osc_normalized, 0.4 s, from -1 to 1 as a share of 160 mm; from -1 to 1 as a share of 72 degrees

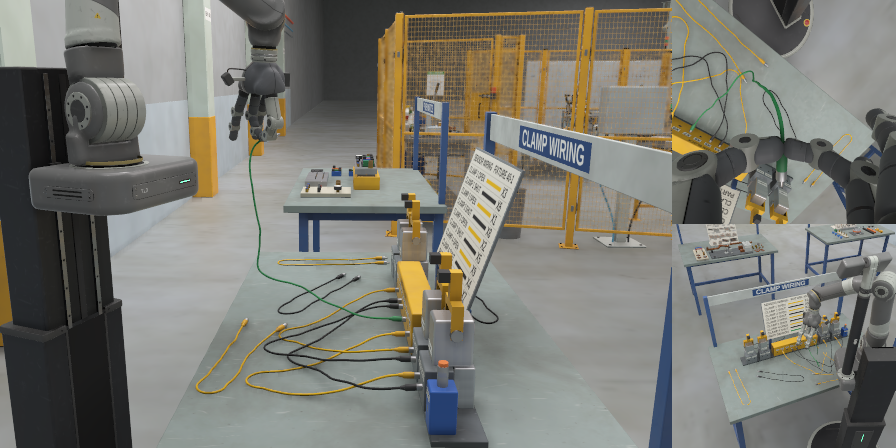R 220 323 1280, -8 5 -100, -82 56 10, 0, tips 0 -13 158, 30 95 176, 0 9 160, -30 95 176. Base. Camera 933 -948 1409, -37 90 -22, 92 38 0

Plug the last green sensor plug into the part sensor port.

[0.171, -0.428, 0.068, 0.013, 0.012, -0.156, 1.00, 0.000, 0.000, 0.000, 0.000, 0.000, 0.000, 0.000, 0.000, 0.000, 0.000, 0.000, 0.000, 0.000, 0.000, 0.000]
